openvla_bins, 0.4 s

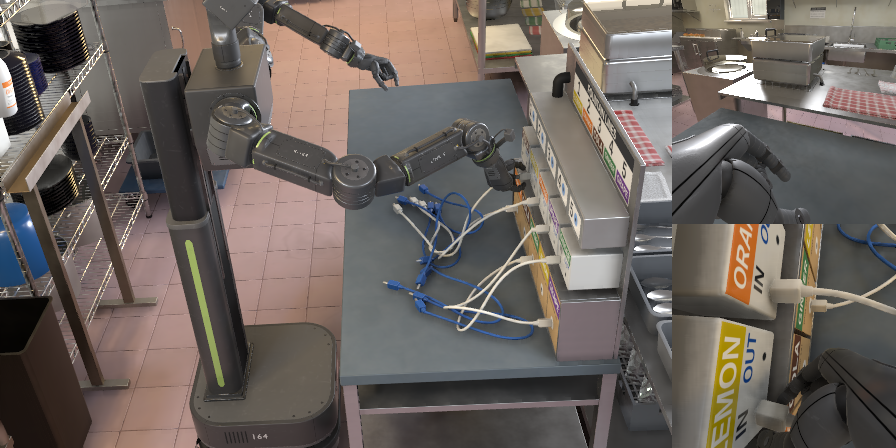R 444 -113 1879, 75 -5 66, 5 100 2, 15, tips 14 19 104, 13 59 105, 6 36 57, -8 34 50, -18 34 46. L 160 -407 2305, 47 88 -2, -77 41 -48, 17, tips 13 -19 104, 13 -60 105, 5 -37 62, -8 -34 56, -18 -33 50. Base. Camera 1178, -9 -83 -55

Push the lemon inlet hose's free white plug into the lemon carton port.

124 128 125 128 128 128 45 128 128 128 128 127 128 128 128 130 128 128 129 129 128 129 128 128 128 128 128 128 54 128 128 128 128 128 128 128 128 128 128 128 128 128 128 128 128 128 128
